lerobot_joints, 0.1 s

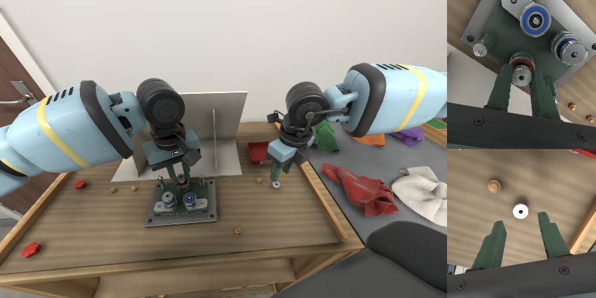R joints 148 59 -118 123 -79 80 44, 427 -278 938, 0 0 -100, 26 -97 0, 41. L joints 121 10 -84 88 91 -97 -92, 496 -11 953, 1 0 -100, -17 99 0, 23. Torso joints 379. Base. Camera 204 -28 1289, 71 -25 -66, -33 -94 0
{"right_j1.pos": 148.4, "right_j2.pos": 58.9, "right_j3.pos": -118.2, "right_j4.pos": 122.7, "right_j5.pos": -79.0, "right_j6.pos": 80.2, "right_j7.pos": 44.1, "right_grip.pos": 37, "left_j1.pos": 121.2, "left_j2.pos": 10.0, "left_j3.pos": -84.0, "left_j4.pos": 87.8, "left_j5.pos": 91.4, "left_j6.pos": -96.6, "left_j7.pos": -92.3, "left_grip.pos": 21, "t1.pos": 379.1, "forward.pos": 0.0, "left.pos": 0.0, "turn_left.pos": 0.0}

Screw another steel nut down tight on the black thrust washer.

{"right_j1.pos": 148.4, "right_j2.pos": 58.8, "right_j3.pos": -118.2, "right_j4.pos": 122.6, "right_j5.pos": -79.0, "right_j6.pos": 80.2, "right_j7.pos": 44.1, "right_grip.pos": 37, "left_j1.pos": 121.2, "left_j2.pos": 9.8, "left_j3.pos": -83.9, "left_j4.pos": 87.5, "left_j5.pos": 91.8, "left_j6.pos": -96.8, "left_j7.pos": -92.3, "left_grip.pos": 35, "t1.pos": 379.2, "forward.pos": 0.0, "left.pos": 0.1, "turn_left.pos": 0.0}
